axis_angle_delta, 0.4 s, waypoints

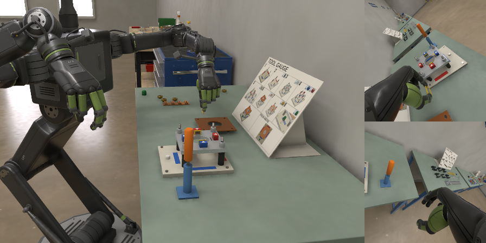R 388 -408 249, 0 0 -100, 96 -26 0, 41, tips 15 19 124, 24 75 125, 6 75 126, -10 40 66, -21 39 60. L 501 95 137, -1 1 -100, -49 87 1, 9, tips 15 -30 124, 15 -65 125, 6 -44 70, -10 -41 62, -21 -39 56. Base. Camera 822 -952 517, -33 87 -37, 93 36 2

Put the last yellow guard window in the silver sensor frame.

right position: 0.0 0.0 -0.1; rotation: 0.96 -0.24 0.15 0.1; gripper: 4.1; thumb: 0.0 0.0 0.0; index: 0.0 0.0 0.0; middle: -0.1 0.1 0.0; ring: 0.0 0.0 0.0; little: 0.0 0.0 0.0
left position: 6.4 -11.6 0.6; rotation: -0.43 -0.87 0.25 0.3; gripper: 0.0; thumb: 0.0 -0.4 -0.1; index: 0.0 0.3 -0.1; middle: 0.0 0.0 0.0; ring: 0.0 0.0 0.0; little: 0.0 0.0 0.0
base: 0.0 0.0 0.0
